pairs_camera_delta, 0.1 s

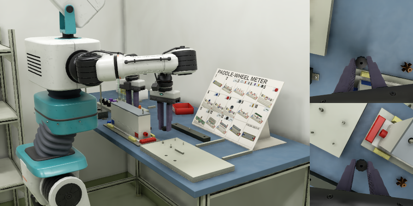R 44 105 1634, 1 97 25, -79 -14 59, 29. L -109 46 1879, 2 97 24, 80 13 -58, 29. Base. Camera 550, -1 -97 -24

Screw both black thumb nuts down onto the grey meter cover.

R: position x=-3 y=-47 z=-13 rotation rx=-0.3 ry=-4.9 rz=-1.0 grip=-6 | L: position x=-3 y=-46 z=-13 rotation rx=-0.1 ry=-7.5 rz=-1.4 grip=-6
